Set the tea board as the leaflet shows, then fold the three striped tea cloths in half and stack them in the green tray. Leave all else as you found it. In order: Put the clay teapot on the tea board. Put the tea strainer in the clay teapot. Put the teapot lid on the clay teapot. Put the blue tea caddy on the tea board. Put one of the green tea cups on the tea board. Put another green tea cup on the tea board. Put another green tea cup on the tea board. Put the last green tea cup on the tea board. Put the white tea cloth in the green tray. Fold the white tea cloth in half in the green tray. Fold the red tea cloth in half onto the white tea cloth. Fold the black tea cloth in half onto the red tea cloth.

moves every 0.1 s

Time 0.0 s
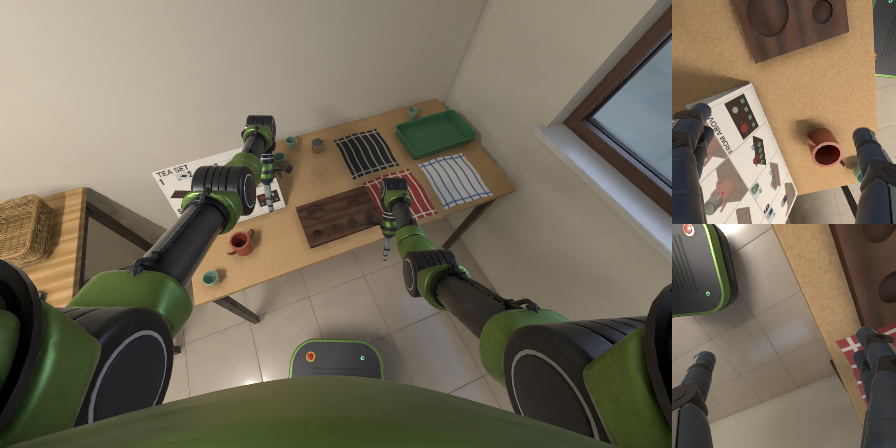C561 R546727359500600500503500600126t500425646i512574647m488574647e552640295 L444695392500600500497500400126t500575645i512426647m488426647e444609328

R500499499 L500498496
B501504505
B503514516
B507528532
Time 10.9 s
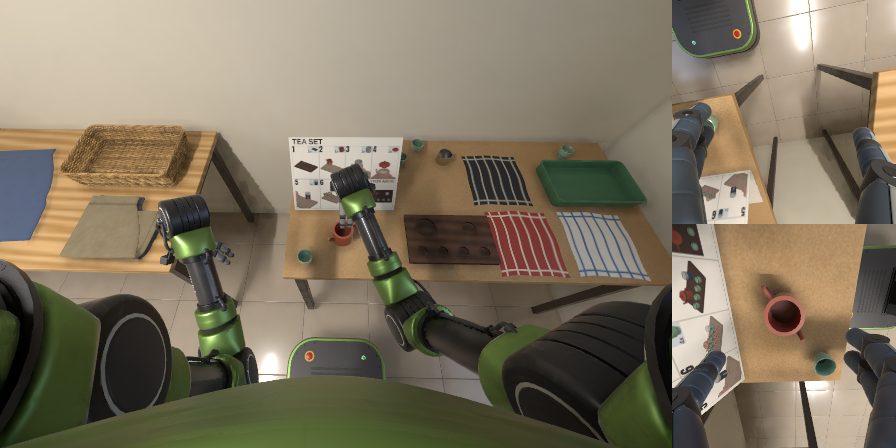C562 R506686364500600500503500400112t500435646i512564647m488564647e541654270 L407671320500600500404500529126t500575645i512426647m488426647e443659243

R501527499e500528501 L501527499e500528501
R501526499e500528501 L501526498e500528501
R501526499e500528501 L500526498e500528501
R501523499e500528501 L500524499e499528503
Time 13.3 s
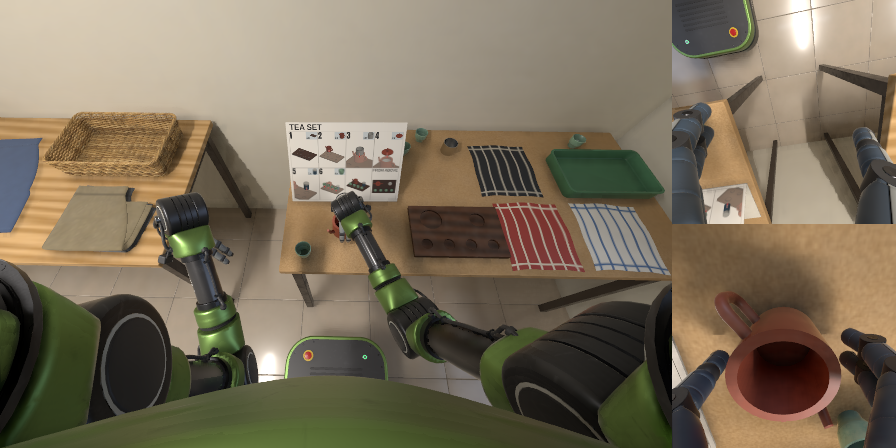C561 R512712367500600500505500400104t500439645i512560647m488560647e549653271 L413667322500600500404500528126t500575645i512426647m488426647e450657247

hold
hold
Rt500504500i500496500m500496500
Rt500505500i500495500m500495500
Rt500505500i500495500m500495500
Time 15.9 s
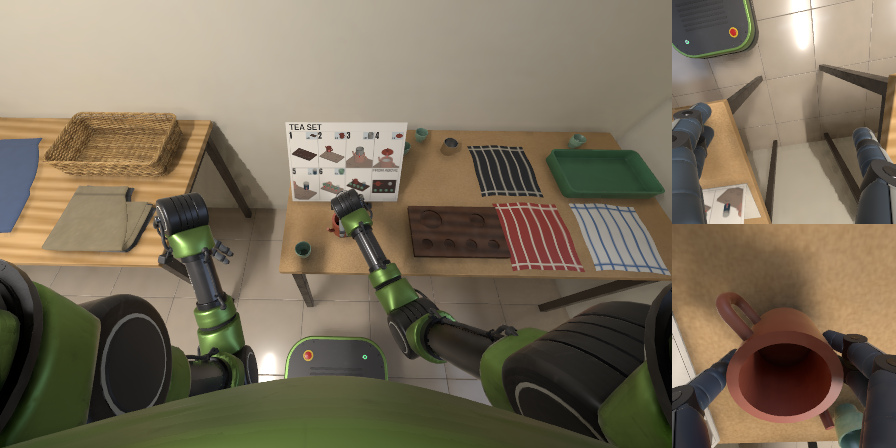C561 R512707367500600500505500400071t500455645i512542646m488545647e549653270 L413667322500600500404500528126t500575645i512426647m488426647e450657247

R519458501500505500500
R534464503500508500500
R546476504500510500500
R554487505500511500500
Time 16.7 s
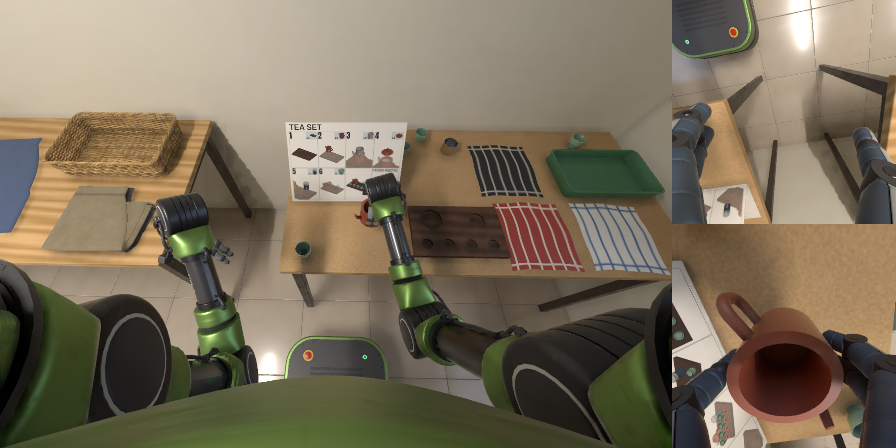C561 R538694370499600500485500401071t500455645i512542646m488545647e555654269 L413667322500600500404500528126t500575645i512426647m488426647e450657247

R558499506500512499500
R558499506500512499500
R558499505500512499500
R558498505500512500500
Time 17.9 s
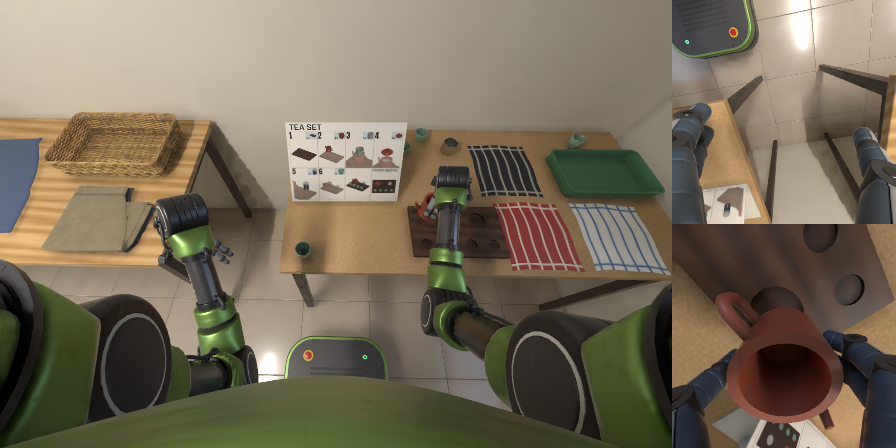C561 R591696376500600500448500415071t500455645i512542646m488545647e566651277 L413667322500600500404500528126t500575645i512426647m488426647e450657247

R513514500500501500500
R505511499
R501506499
hold
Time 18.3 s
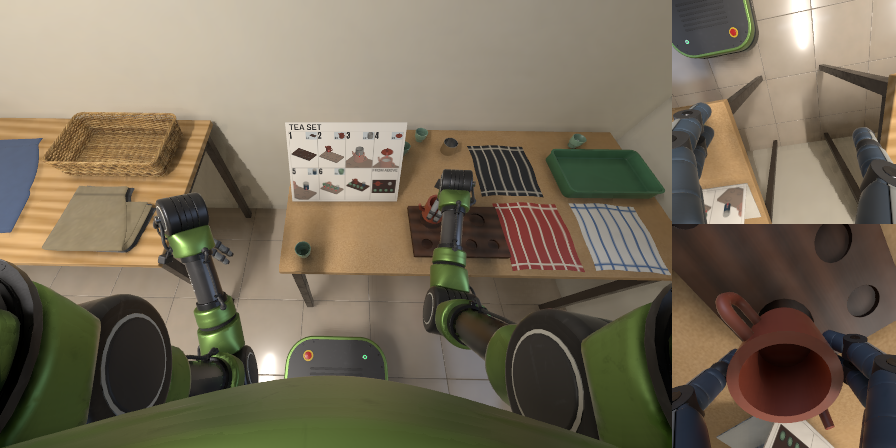C561 R595700377500600500447499415071t500455645i512542646m488545647e567651277 L413667322500600500404500528126t500575645i512426647m488426647e450657246

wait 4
R499498499
hold
hold
R500501499
R500504499
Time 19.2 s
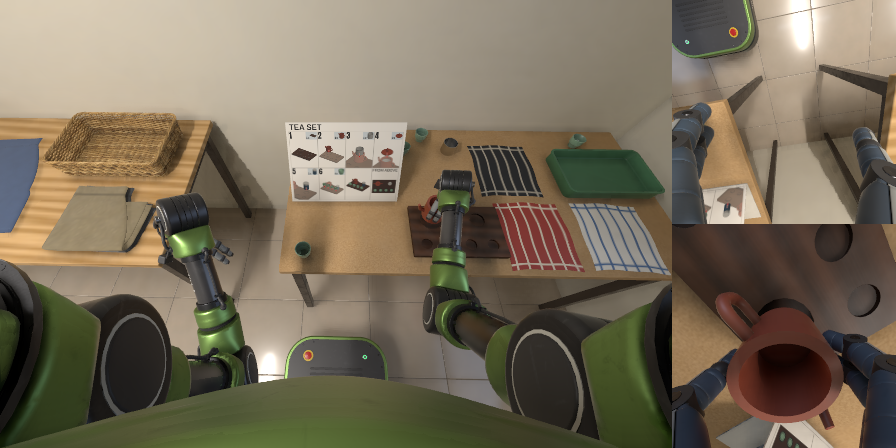C561 R595701377500600500447500415071t500455645i512542646m488545647e567651277 L413667322500600500404500528126t500575645i512426647m488426647e450657247

R500508498
R501510498
R501511497
R501511498
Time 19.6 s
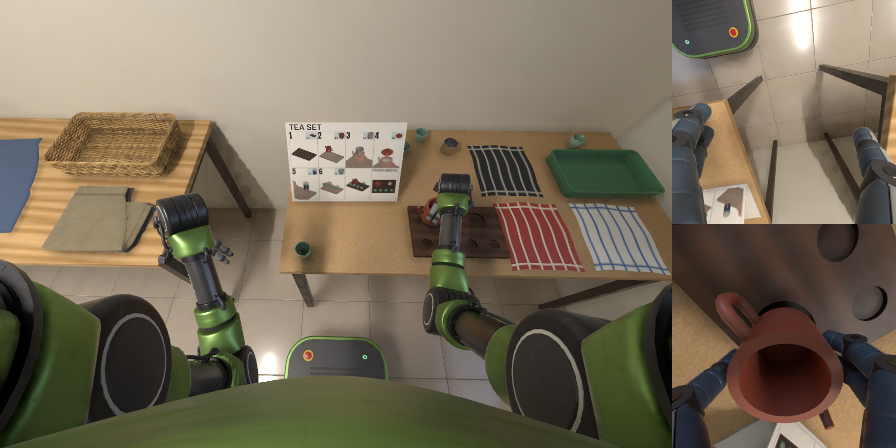C561 R595704376500600500447500415071t500455645i512542646m488545647e567651277 L413667322500600500404500528126t500575645i512426647m488426647e450657247

R500511498
R500510499
R500508499
R500505499501500500500
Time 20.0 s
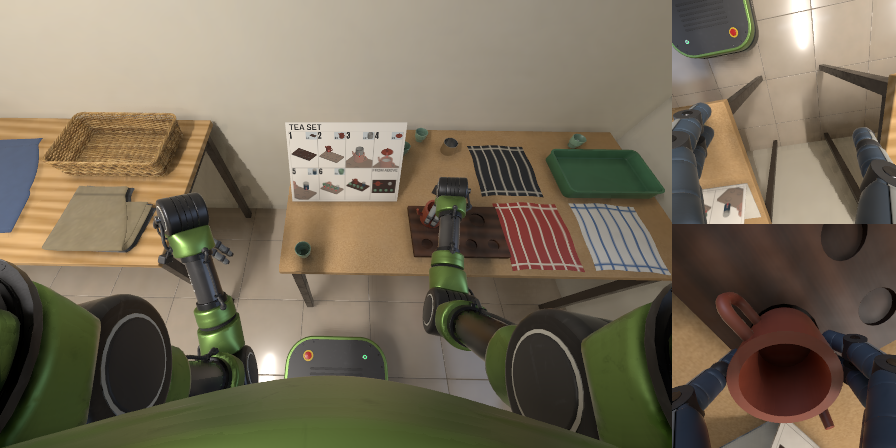C561 R595708376500600500447500415071t500455645i512542646m488545647e567651277 L413667322500600500404500528126t500575645i512426647m488426647e450657247

R500503499
R499501499
hold
hold
R499499499
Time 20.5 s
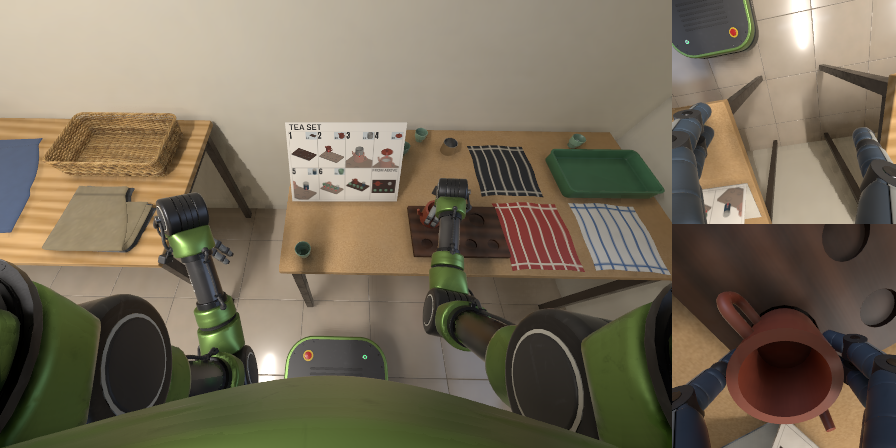C561 R595708376500600500447500415071t500455645i512542646m488545647e567651277 L413667322500600500404500528126t500575645i512426647m488426647e450657247

R499498499
R500498498
hold
hold
R500499498
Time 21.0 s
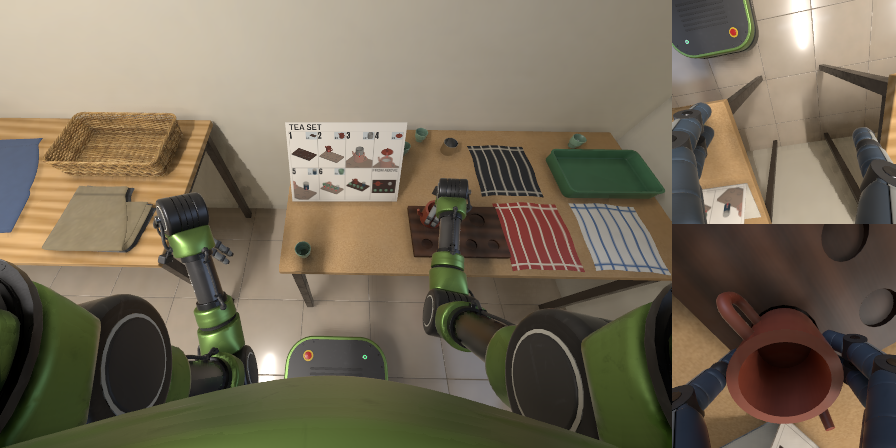C561 R595708376500600500447500415071t500455645i512542646m488544647e567651276 L413667322500600500404500528126t500575645i512426647m488426647e450657247

R500501498
R500502499
R500502500
R500502500
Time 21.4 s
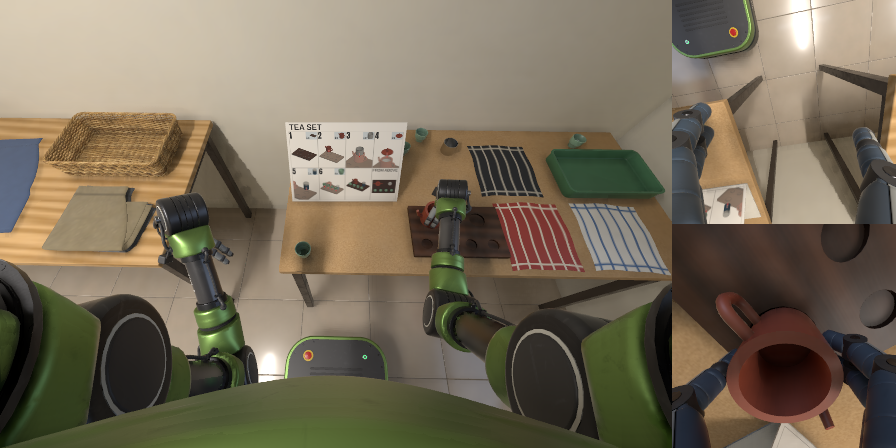C561 R595709376500600500447500415071t500455645i512542646m488544647e567651276 L413667322500600500404500528126t500575645i512426647m488426647e450657247

R500502499
R500502499
hold
hold
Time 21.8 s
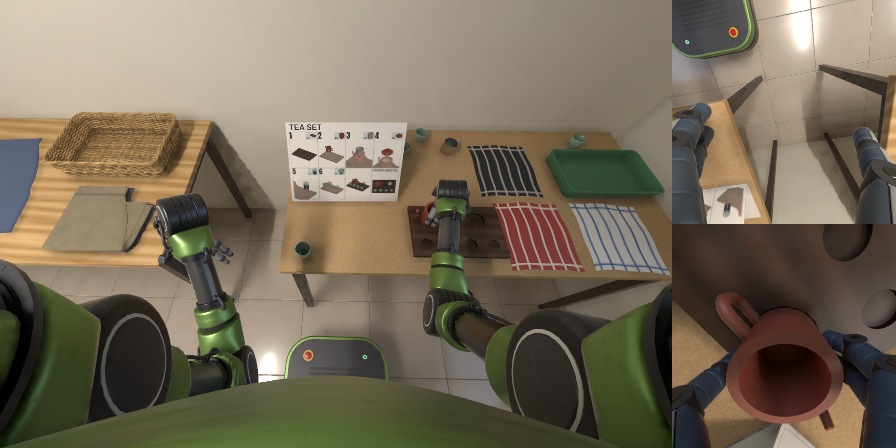C561 R595710376500600500447500415071t500455645i512542646m488545647e567651277 L413667322500600500404500528126t500575645i512426647m488426647e450657247

hold
Rt500511499i500491499m500491499
Rt500499500i500499500m500499500
Rt500499500i500501500m500501500
Rt500498500i500503500m500503500
Rt500497500i500504500m500504500
Rt500492500i500509500m500508500
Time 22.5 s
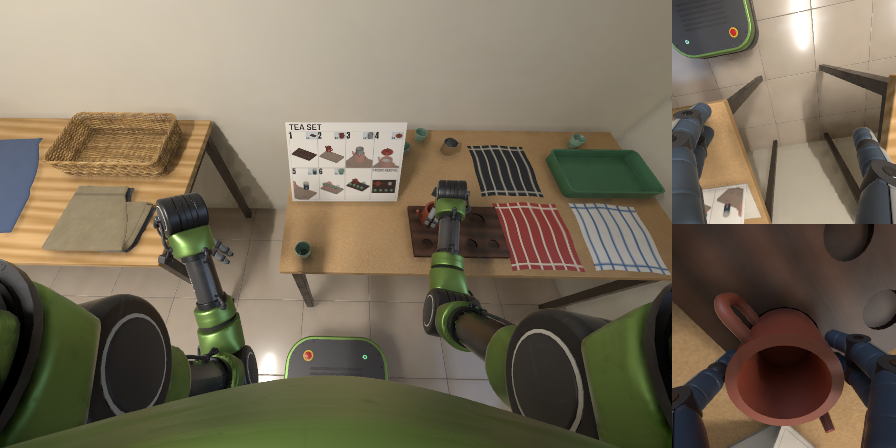C561 R595710376500600500447500415079t500451645i512546646m488548647e567651276 L413667322500600500404500528126t500575645i512426647m488426647e450657247

Rt500486500i500515500m500513500
Rm500510500
Rt500493500
R500500499
hold
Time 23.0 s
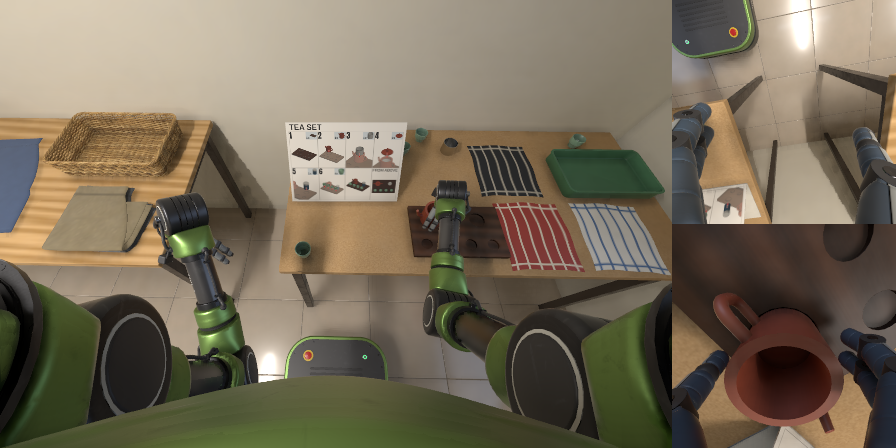C561 R595710376500600500447500415104t500439645i512560646m488559647e567651276 L413667322500600500404500528126t500575645i512426647m488426647e450657247

hold
hold
hold
R500492499
R500484499
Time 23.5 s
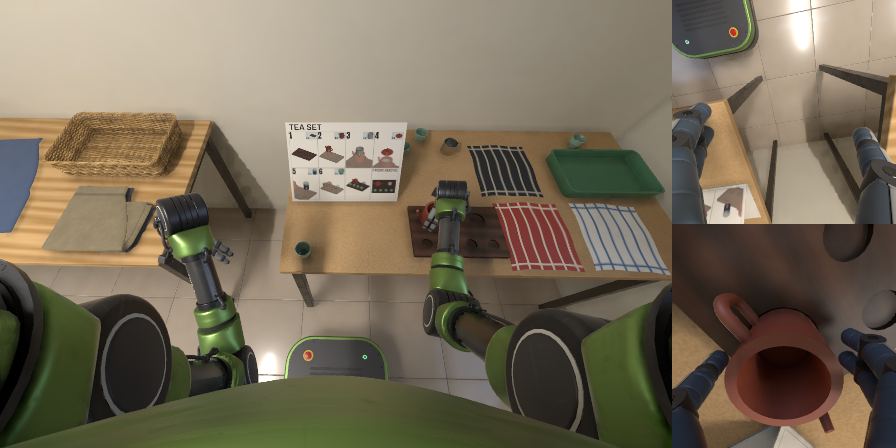C561 R595709376500600500447500415104t500438645i512560646m488559647e567651276 L413667322500600500404500528126t500575645i512426647m488426647e450657247

R500472499
R500462500
R503452501
R507445503t500502500i500499500m500499500
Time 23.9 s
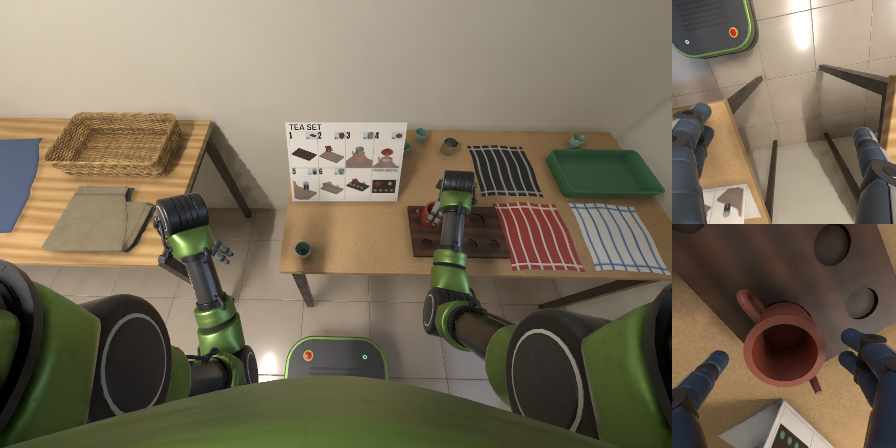C561 R596697376500600501447500415104t500438645i512560646m488559647e567651277 L413667322500600500404500528126t500575645i512426647m488426647e450657247

R513443505500498500500i500498500
R519444507499496500500i500499500
R524448509499494500500t500506501i500496501m500496501
R525453509500494500500t500503500i500497500m500498500
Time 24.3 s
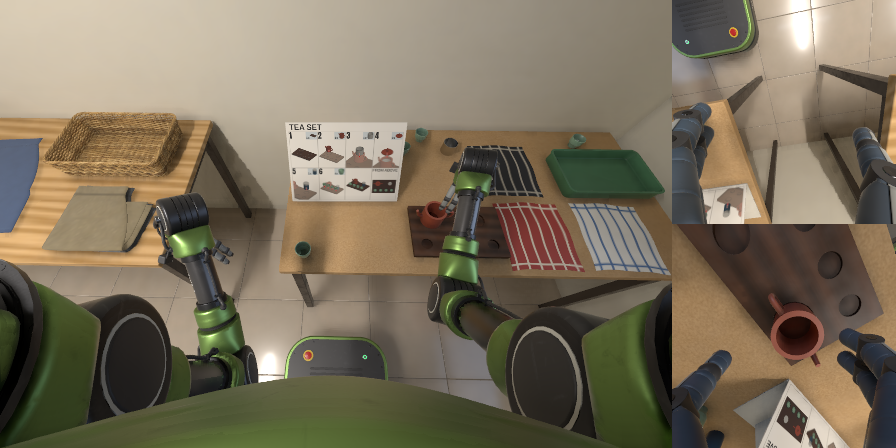C561 R602680379500600500451500413098t500443645i512558647m488557647e570649282 L413667322500600500404500528126t500575645i512426647m488426647e450657247

R524460508500494500500t500505501i500496501m500497501
R520466507t500499500i500499500m500499500
R515474505t500499500
R509482504
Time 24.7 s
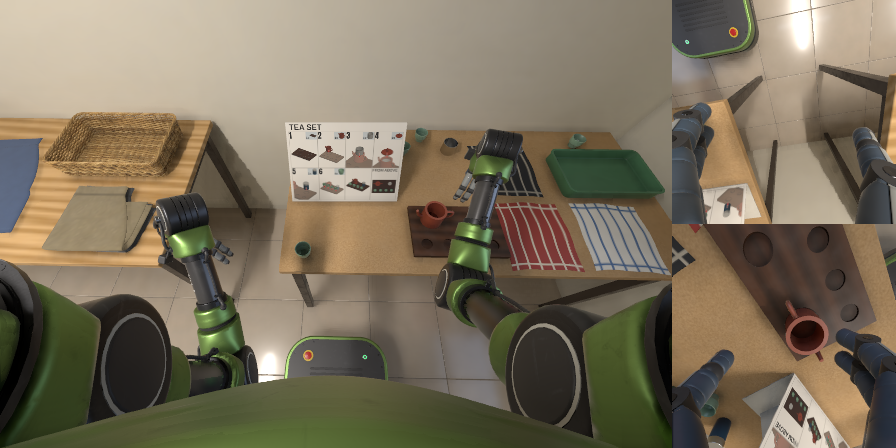C561 R608669381500600500455500411095t500443646i512556647m488556647e574645288 L413667322500600500404500528126t500575645i512426647m488426647e450657247

R504489502
hold
hold
hold
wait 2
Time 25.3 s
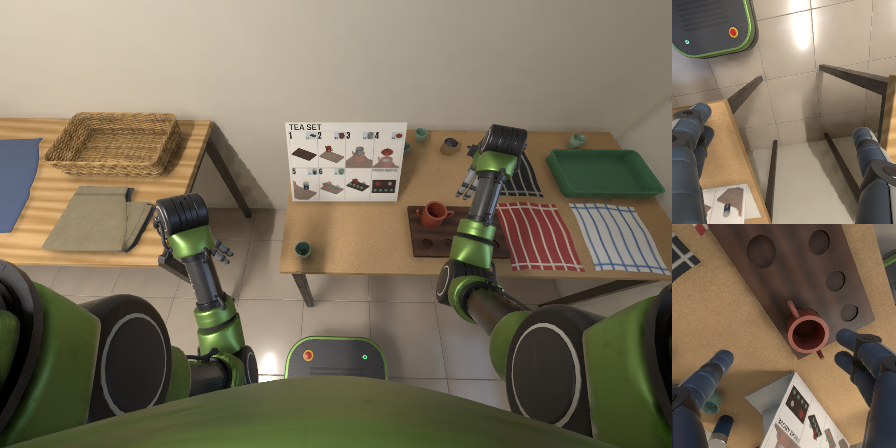C561 R609668382500600500454500411096t500443645i512556647m488556647e575644290 L413667322500600500404500528126t500575645i512426647m488426647e450657247

hold
B502494500
B507483500
B512470500
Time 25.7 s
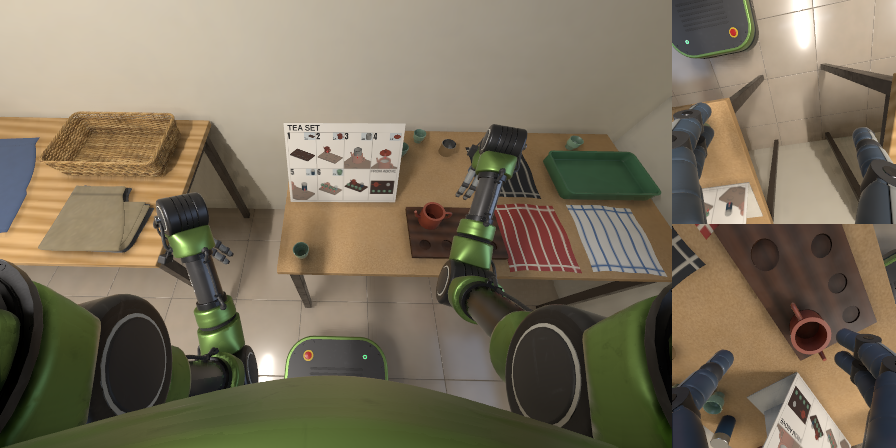C561 R611667383501600500454501411096t500443645i512556647m488556647e577644291 L415667323501600500404501528126t500575645i512426647m488426647e452657247

B516459500
B520450499
B523443499
R501499499 B524439499
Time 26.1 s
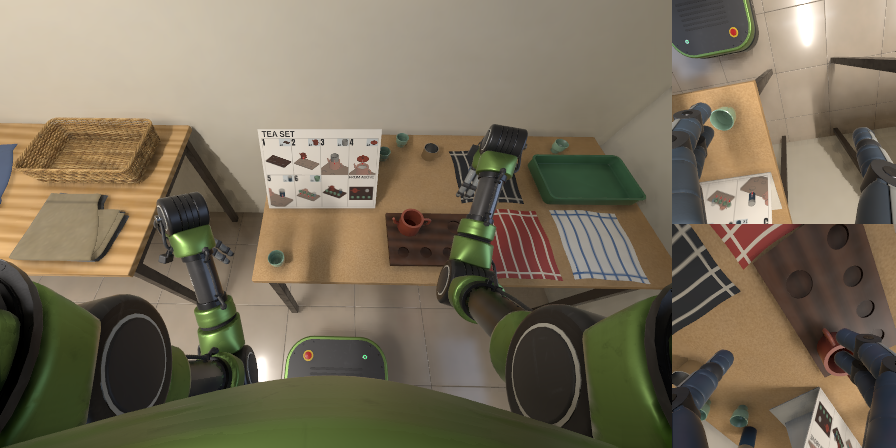C561 R605666382500600500455500411096t500443645i512556647m488556647e569643289 L410665321500600500404500527126t500575645i512426647m488426647e444655244

B524438500
B524440500
B523443500
B520449499
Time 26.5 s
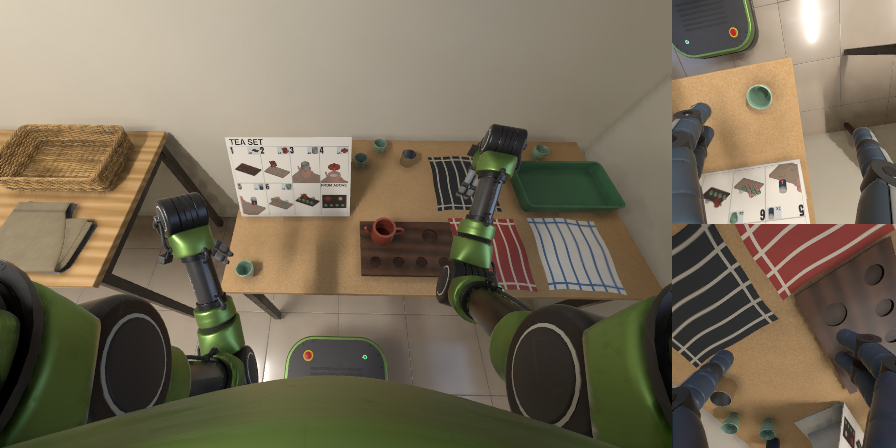C561 R607667382500600500454500411096t500443645i512556647m488556647e570643289 L411666322500600500404500528126t500575645i512426647m488426647e445656245

B517458499
B513469500
B508481500
B504493500
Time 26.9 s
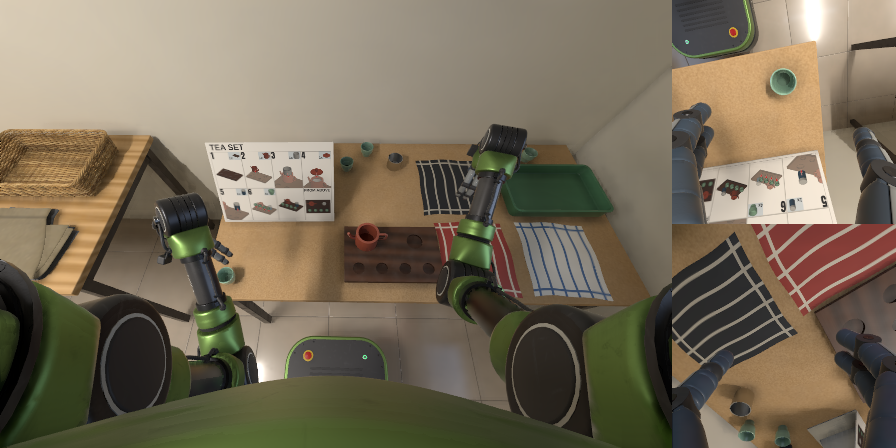C562 R602668381499600500456500410096t500443645i512556647m488556647e569644288 L408667318500600500404500526126t500575645i512426647m488426647e445657243

B507500500
B517501500
B530500500
B540500500
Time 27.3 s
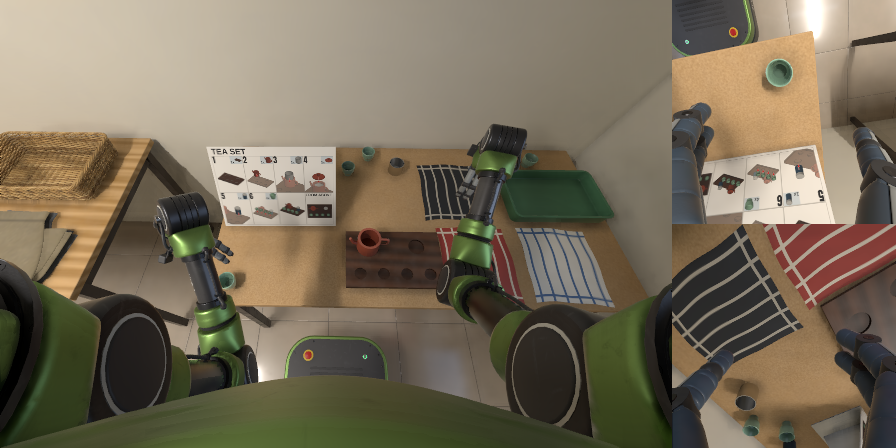C561 R607666382500600501454501411096t500443645i512556647m488556647e574644290 L411666323500600501404500528126t500575645i512426647m488426647e448657247

B548500500
B553499500
B555500501
B554500501
